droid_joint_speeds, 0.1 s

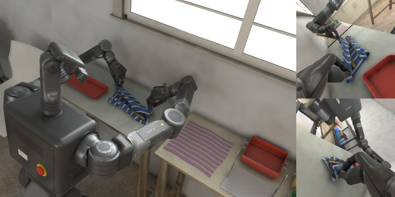R joints 91 15 -77 35 134 -102 -119, 578 -74 848, -4 43 -90, -72 61 32, 3, tips 18 36 124, 23 53 125, 9 55 125, -10 43 56, -22 41 51. L joints 80 25 -45 47 93 -96 -79, 619 196 827, 0 -8 -100, 10 99 -8, 0, tips 13 -45 124, 25 -51 126, 7 -55 127, -10 -43 56, -22 -42 51. Torso joints 180. Base. Camera -319 -608 1757, 65 41 -64, 58 -81 7

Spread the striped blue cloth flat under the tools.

[0.03, 0.02, -0.03, 0.10, -0.07, 0.08, 0.13, 1.00, 0.000, 0.000, 0.000, 0.000, 0.000, 0.000, 0.000, 0.000, 0.000, 0.000, 0.000, 0.000, 0.000, 0.000, 0.000, -0.01, -0.01, 0.00, 0.00, 0.00, 0.01, 0.00, 1.00, 0.000, 0.000, 0.000, 0.000, 0.000, 0.000, 0.000, 0.000, 0.000, 0.000, 0.000, 0.000, 0.000, 0.000, 0.000, 0.000, 0.000, 0.000, 0.00]
